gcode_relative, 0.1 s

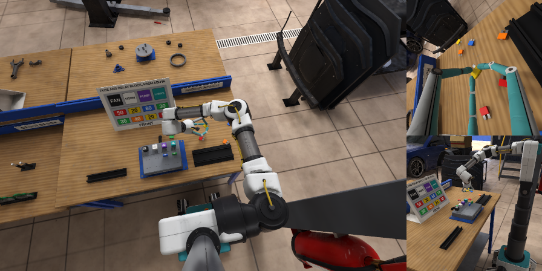R 563 -123 85, 28 -68 -68, -43 54 -72, 20, tips 0 -11 196, 19 5 198, -18 4 198. Base. Camera 37 -15 1135, 40 -7 -91, -18 -98 0

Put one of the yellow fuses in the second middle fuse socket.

G91 G1 X-5.3 Y10.5 Z5.3 A-0.6 B4.5 C6.2 S5.5
